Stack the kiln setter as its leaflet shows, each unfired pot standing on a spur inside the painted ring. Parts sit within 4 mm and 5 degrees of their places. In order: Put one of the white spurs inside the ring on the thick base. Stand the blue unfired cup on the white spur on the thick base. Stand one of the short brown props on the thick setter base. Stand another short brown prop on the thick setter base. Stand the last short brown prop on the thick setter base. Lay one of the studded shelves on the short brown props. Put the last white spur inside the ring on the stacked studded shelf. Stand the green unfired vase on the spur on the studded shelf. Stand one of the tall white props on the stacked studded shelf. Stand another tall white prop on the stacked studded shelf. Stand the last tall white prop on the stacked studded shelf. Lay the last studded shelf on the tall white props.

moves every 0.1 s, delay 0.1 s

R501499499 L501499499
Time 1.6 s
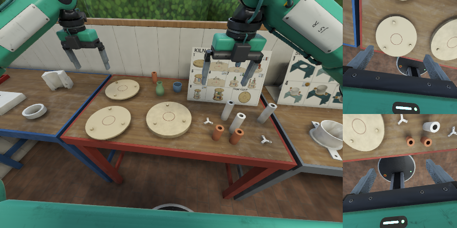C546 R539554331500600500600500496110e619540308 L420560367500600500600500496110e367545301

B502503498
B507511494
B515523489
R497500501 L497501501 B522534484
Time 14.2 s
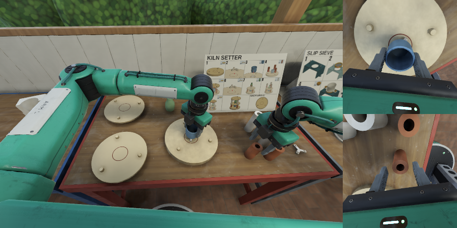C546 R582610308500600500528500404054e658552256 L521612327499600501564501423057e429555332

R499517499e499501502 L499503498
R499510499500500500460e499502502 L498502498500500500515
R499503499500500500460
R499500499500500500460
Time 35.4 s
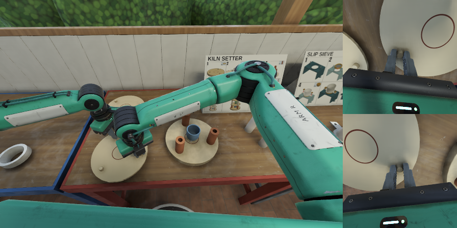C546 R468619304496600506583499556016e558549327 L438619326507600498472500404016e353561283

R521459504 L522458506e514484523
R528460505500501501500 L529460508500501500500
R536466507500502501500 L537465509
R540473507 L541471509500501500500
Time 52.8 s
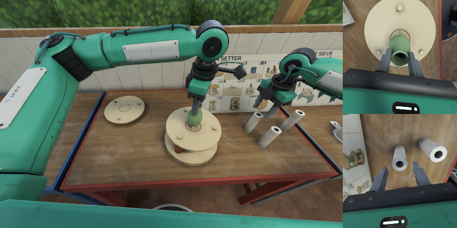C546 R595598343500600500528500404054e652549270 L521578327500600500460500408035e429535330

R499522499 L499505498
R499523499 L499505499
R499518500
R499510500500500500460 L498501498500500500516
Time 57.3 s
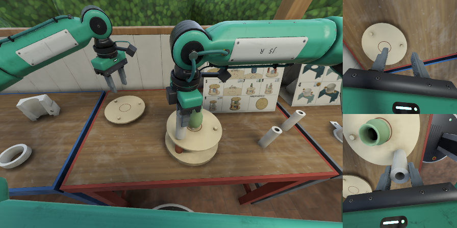C546 R507576312500600499528500404036e600521313 L446575353500600500460500408050e371544305

R500507498
R501505499
R501503499
hold
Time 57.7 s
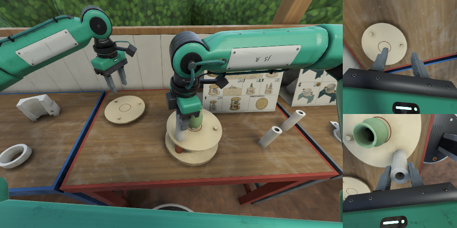C546 R507580311500600500528500404036e600524314 L446575353500600500460500408050e371544305

hold
R500500499500500500514
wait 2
R501500499
hold
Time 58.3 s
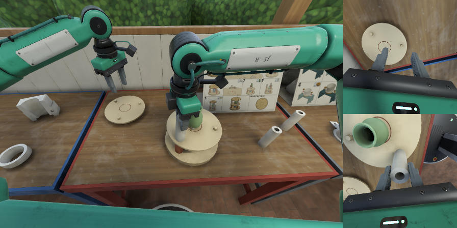C546 R507580312500600500528500404037e600524314 L446575353500600500460500408050e371544305

hold
R500494499
R500485499
R501476499
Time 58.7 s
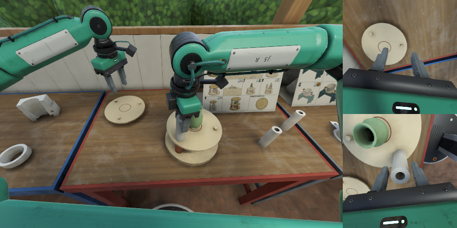C546 R507579311500600500528500404050e600524314 L446575353500600500460500408050e371544305

R504472500
R515477502500501500500e513490490
R531486503500503500500
R547496504500505500504
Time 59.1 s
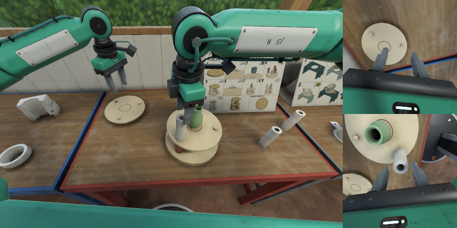C546 R511569313500600500527500404050e607519309 L446575353500600500460500408050e371544305

R558503504500507500500
R562508504500508500500
R563511504500508500500e552520463
R561514504500508499500e548521461
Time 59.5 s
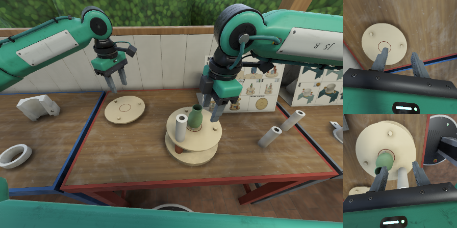C546 R532570315499600500519500402054e623525300 L446575353500600500460500408050e370544305

R561515504500508499500e544523459
R560514504500508499500e540522457
R561513505500509499500e536521455
R562514505500509499500e532522454
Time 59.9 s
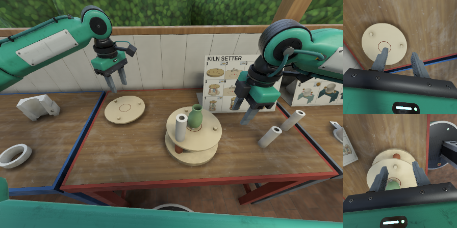C546 R561577318500600500505500400054e647536277 L446575353500600500460500408050e370544305

R561516504500508500500e526522455
R558518504500507500500
R557519505501507499500
R552522505501506499500
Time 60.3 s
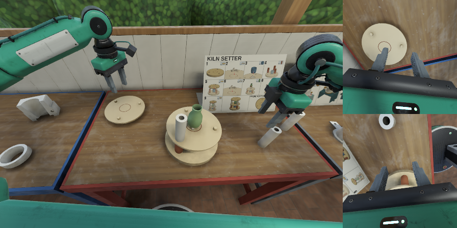C546 R584584320499600500495499400054e655543262 L446575353500600500460500408050e370544305

R543526504500505499500
R529525503500503499500
R514520502
R504512501
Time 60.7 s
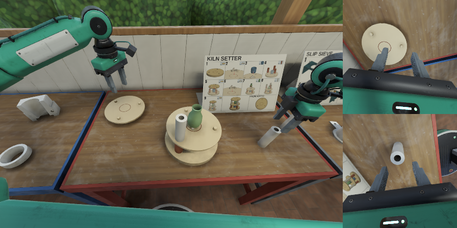C546 R602594322500600500488500401054e660550250 L446575353500600500460500408050e370544305

R499505500
hold
R499499499
R499499499500501500500
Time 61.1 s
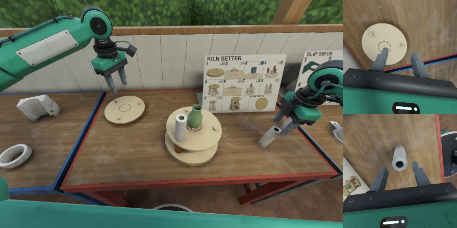C546 R603598323500600500487500401054e660551249 L446575353500600500460500408050e370544305

hold
R499499499500500500500
hold
R500500499
R501506499
R501514500
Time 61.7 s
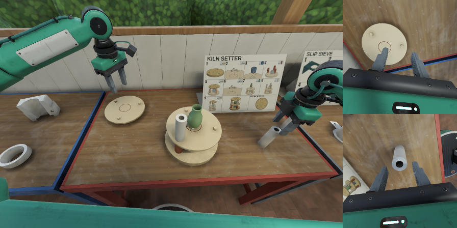C546 R603598323500600500487500401054e660551249 L446575353500600500460500408050e370544305

R500521500
R500523500
R500518499
R500511499500500500460
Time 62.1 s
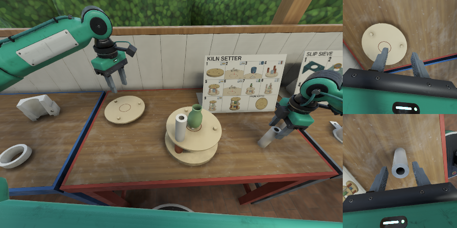C546 R604606323500600500487500401054e660553249 L446575353500600500460500408050e370544305

R500504499500500500460
R499500499500500500460
hold
R499498500
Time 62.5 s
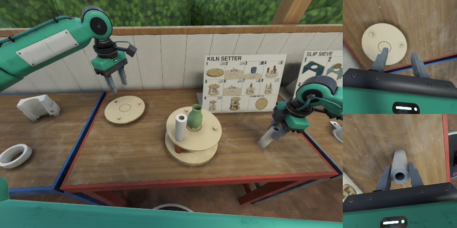C546 R604609323500600500487500401036e660554249 L446575353500600500460500408050e370544305

R499490500e499493502
R496478500e499491504
R486465503
R473458506
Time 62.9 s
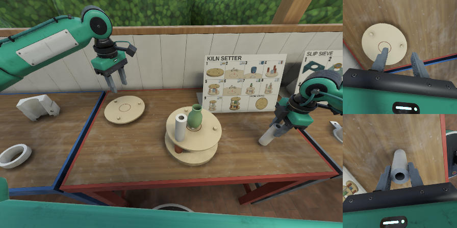C546 R603603323500600500487500401036e660551249 L446574353500600500460500408050e370544305

R461459511
R452464513
R448470514
R447472514501500500500e474477548
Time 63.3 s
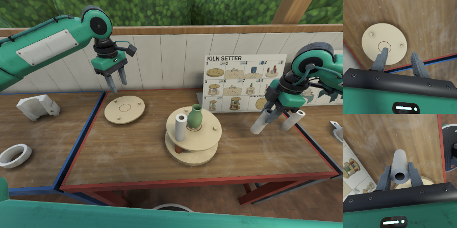C546 R583586329500600499487499401036e653543269 L446574353500600500460500408050e370544305

R446476514 Le499497499
R444479515
R443481516
R443481517
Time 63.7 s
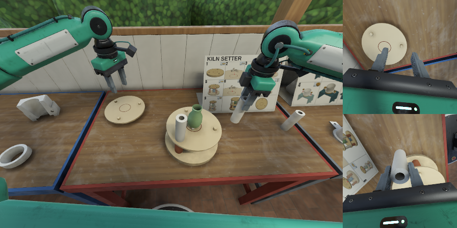C546 R562578335500600500487500401036e643536284 L446575353500600500460500408050e370543305

R443481517
R443481516e453481537
R443482515
R444483514
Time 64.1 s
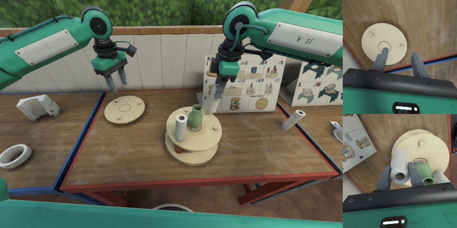C546 R538570342500600500487500401036e624528301 L446575353500600500460500408050e370543305

R451488513
R461493510
R475500506
R488505502
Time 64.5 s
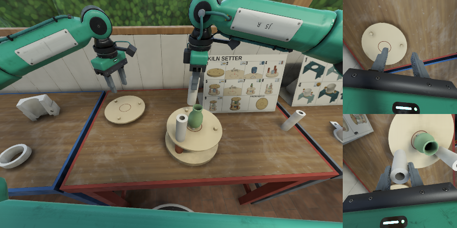C546 R518566347501600500487500401036e605524312 L446575353500600500460500408050e371543305

R497505500
hold
hold
hold
R500506498
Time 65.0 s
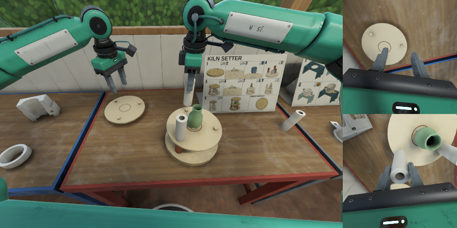C546 R516568347500600500487500401036e602524313 L446575353500600500460500408050e370543305

R501513498
R501519498e501507502
R501519498
R501515498
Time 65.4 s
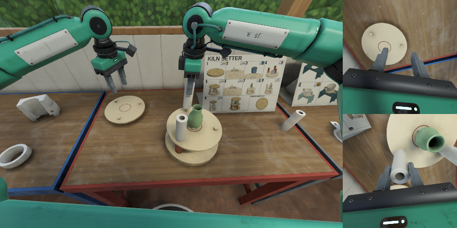C546 R516574347500600500487500401036e603526314 L446575353500600500460500408050e370543305

R501510499
R501507499
R501505499
R500502499
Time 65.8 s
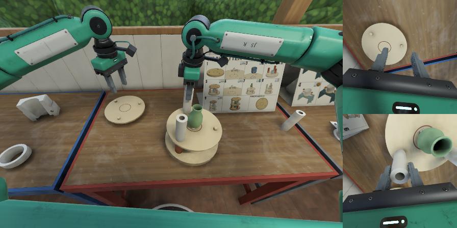C546 R516579347500600500487500401036e603529314 L446575353500600500460500408050e370543305

hold
hold
hold
R501500499500500500514
hold
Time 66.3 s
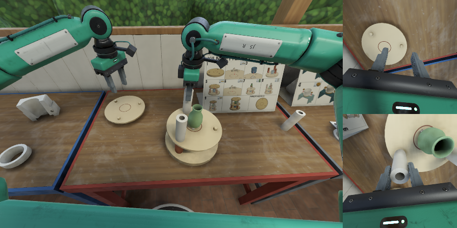C546 R516580347500600500487500401036e603529315 L446575353500600500460500408050e370543305

hold
hold
R500493499
R500483499
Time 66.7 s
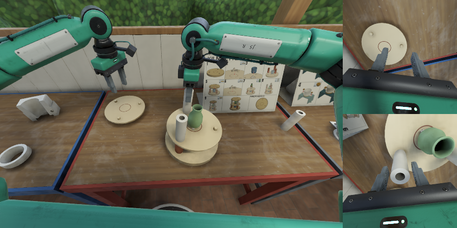C546 R516580347500600500487500401050e603529315 L446575353500600500460500408050e370543305

R501476499
R504474499
R516480499
R533491498
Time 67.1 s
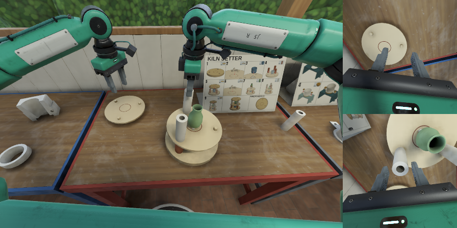C546 R516572347500600500487500401050e603526313 L446575353500600500460500408050e371543305

R549501498500500500504
R559507498e544511476
R563510498e545512472
R563512498e543515470
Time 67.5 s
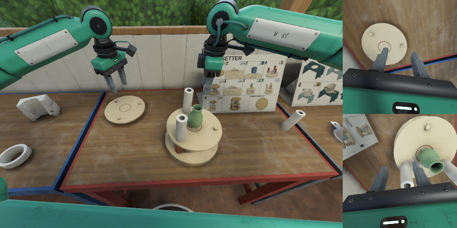C546 R538572347500600500487500401054e622529303 L446575353500600500460500408050e370543305

R562512498e540516469
R561511499e536517469
R561510499e532514468
R561511499
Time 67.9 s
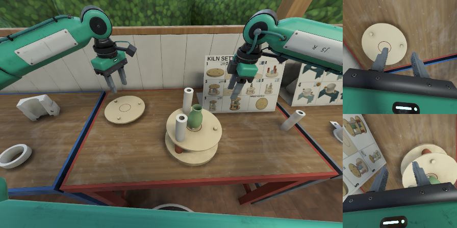C546 R561576347500600500487500401054e635534292 L446574353500600500460500408050e370543305

R560511498
R560512497
R560512497
R560512497e518511469
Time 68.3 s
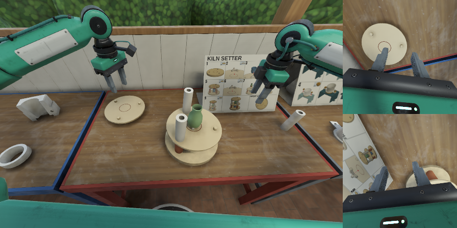C546 R587581347500600500487500401054e648541278 L446574353500600500460500408050e370543305

R561511498e515508471
R561510499
R561511499
R561512499
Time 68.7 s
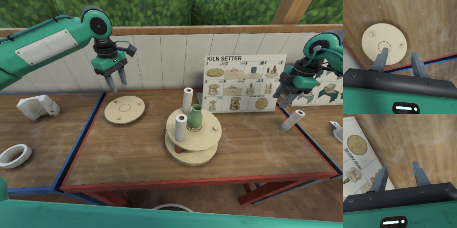C546 R613587347500600500487500401054e655545265 L446575353500600500460500408050e370543305

R557513499
R550514498
R536514498
R519514498
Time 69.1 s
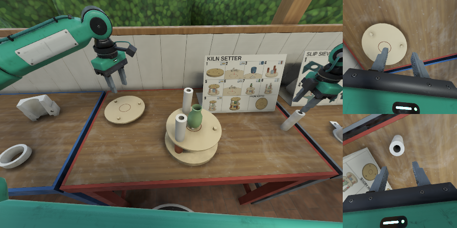C546 R640594347500600500487500401054e658550256 L446575353500600500460500408050e370543305

R507510499
hold
R499499499
hold
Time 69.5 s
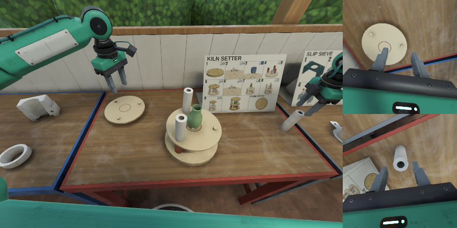C546 R643598347500600500487500401054e659551255 L446575353500600500460500408050e370543305

hold
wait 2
R497498499
hold
hold
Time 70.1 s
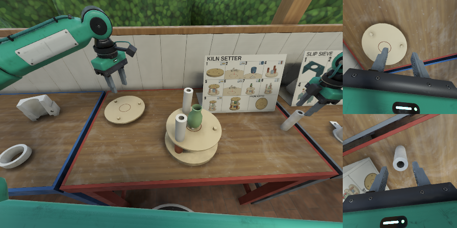C546 R643598347500600500487500401054e659551255 L446575353500600500460500408050e370543305

hold
R500506499
R502514498e500501500
R501521498e500502500
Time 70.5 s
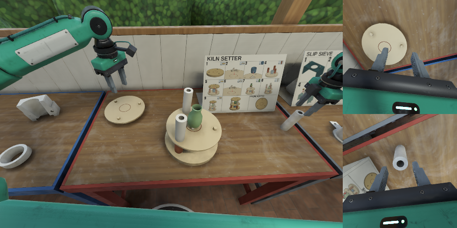C546 R643599347500600500487500401054e659551255 L446575353500600500460500408050e370543305

R499523498e500504501
R498518499e499502503
R499511498500500500460e500501501
R499503498500500500460
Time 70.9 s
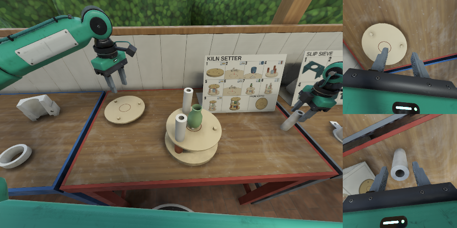C546 R643608347500600500487500401054e659552254 L446574353500600500460500408050e370543305

R499500498500500500460
R499499499500500500490
R499498499500500500490
R497490499500500500490
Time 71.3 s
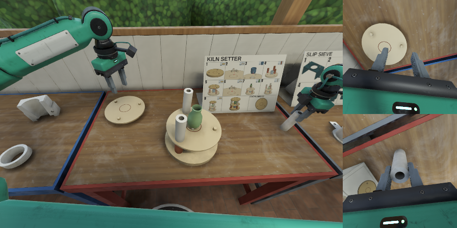C546 R643609347500600500487500401035e659553254 L446575353500600500460500408050e370543305

R493481498
R478474494
R461472490
R447472487
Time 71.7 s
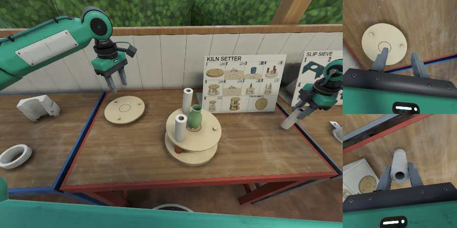C546 R639603346500600500487500401035e659551254 L446575353500600500460500408050e370543305

R439473485
R437475484e495490514
R437476484e493489519
R437475485e491487523
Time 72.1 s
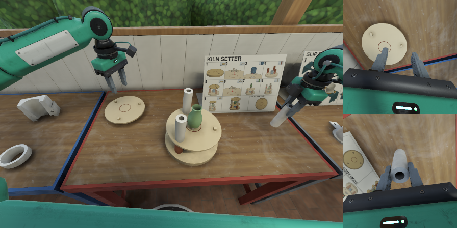C546 R616592340501600500487501401035e658548257 L446575353500600500460500408050e370543305

R437475486e488485528
R436475485e485482531
R437476485
R438476486
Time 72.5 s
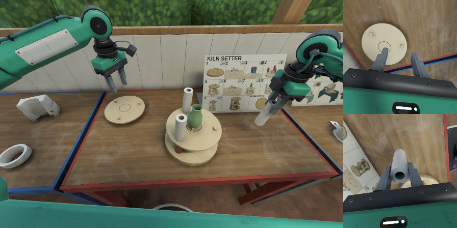C546 R586581332501600500487500401035e651540271 L446574353500600500460500408050e370543305

R438476486
R437476486e471476538
R436476486e466473538
R441479487e465475535
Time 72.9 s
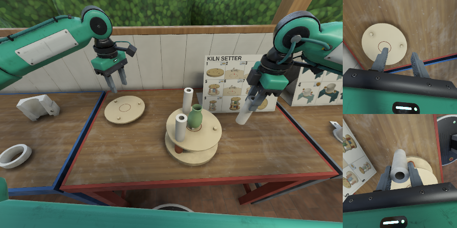C546 R564573327501600500487500401035e643533282 L446575353500600500460500408050e370543305

R450485488e469481529
R468495492
R483502495
R494503498
